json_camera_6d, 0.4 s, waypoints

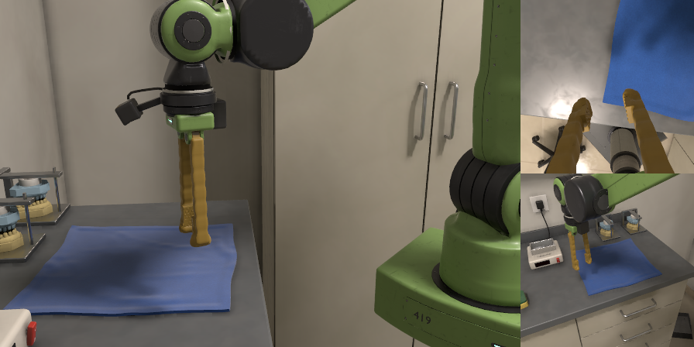R -89 73 683, 1 96 28, -41 -25 88, 37. Camera 392, -1 -96 -28
{"arm": {"position": [-0.089, 0.073, 0.683], "rotation": [-0.911, 0.120, -0.394, -0.412, -0.251, 0.876], "gripper": 0.037}}

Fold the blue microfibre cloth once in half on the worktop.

{"arm": {"position": [-0.058, 0.143, 0.711], "rotation": [-1.000, 0.015, -0.024, -0.027, -0.282, 0.959], "gripper": 0.032}}
